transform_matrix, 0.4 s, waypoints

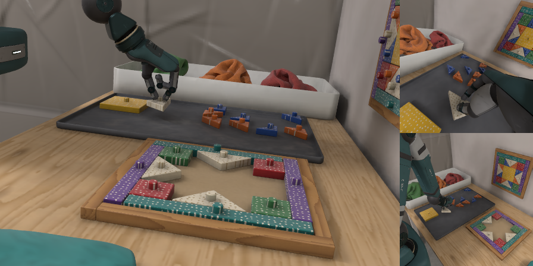R 424 233 849, -1 38 -93, 100 3 0, 2, tips 15 33 125, 16 57 126, 6 44 69. Base. Camera 586 -661 1033, -7 96 -28, 99 10 9
matrix: -0.032 0.999 -0.011 0.424 0.926 0.034 0.377 0.233 0.377 0.002 -0.926 0.849; gripper: 0.002; thumb: 0.015 0.033 0.125; index: 0.016 0.057 0.126; middle: 0.006 0.044 0.069
base: 0.000 0.000 0.000

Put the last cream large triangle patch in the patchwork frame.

matrix: -0.034 0.999 -0.005 0.435 0.932 0.034 0.360 0.226 0.360 0.008 -0.933 0.869; gripper: 0.000; thumb: 0.016 0.038 0.124; index: 0.017 0.051 0.125; middle: 0.006 0.044 0.068
